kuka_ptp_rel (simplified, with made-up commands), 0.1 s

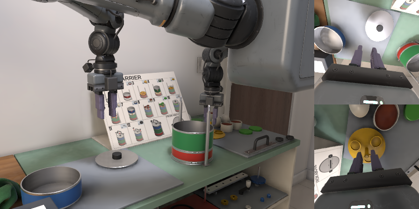R joints 92 40 -113 111 -69 -6 39, 422 -201 69, 0 0 -100, -87 -50 0, 26. L joints 121 65 -123 129 -79 7 -30, 368 324 195, 0 0 -100, -1 -100 0, 28. Torso joints 479. Base. Camera -370 693 414, 78 -59 -23, -60 -80 1

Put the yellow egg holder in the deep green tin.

R: PTP_REL {A1 -0.43, A2 -0.03, A3 -0.17, A4 -0.27, A5 0.34, A6 -0.34, A7 -0.27}
R: GRIP(26.3)
